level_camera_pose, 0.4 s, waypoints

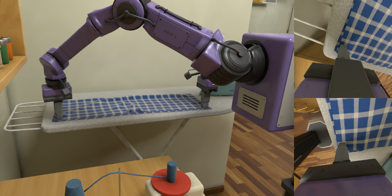R 263 362 981, 0 100 0, -27 0 96, 0. L -318 360 823, -6 99 12, 89 0 46, 0. Camera 1256, 1 32 95, 100 -3 0
R566590495500600500473500596000 L420590456494599512589500546000

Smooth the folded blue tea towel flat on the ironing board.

R569591496500600500473500596000 L418591455494599512588500547000
